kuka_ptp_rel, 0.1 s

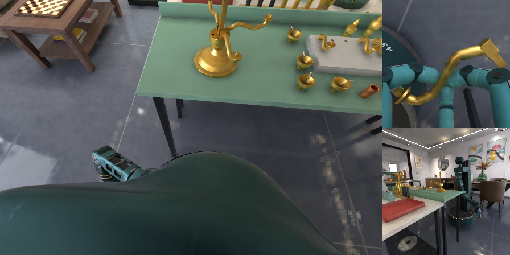R joints -75 23 56 35 -100 60, 118 385 311, 0 0 -100, 97 25 0, 7, tips 0 -19 137, 6 4 136, -7 4 134. Torso joints 292. Base. Camera 91 18 1167, 44 13 -89, 28 -96 0

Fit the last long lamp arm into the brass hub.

PTP_REL {A1 0.02, A2 -0.02, A3 0.15, A4 0.01, A5 -0.12, A6 0.06}
GRIP(0.0)
SET_torso({t1 9.1})
